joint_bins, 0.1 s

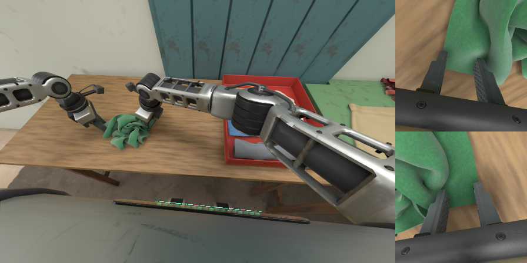R joints 67 -21 -90 49 69 -61 -4, 428 240 822, 10 35 -93, 97 -26 1, 33. L joints 71 79 -94 99 85 -64 -28, 385 423 821, 5 -5 -100, -75 -66 0, 36. Torso joints 412. Base. Head 5 58. Camera 109 6 1271, 53 5 -85, 9 -100 0

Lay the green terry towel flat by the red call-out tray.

128 128 128 127 128 128 128 77 128 128 128 128 128 128 128 83 128 128 128 128 128 128
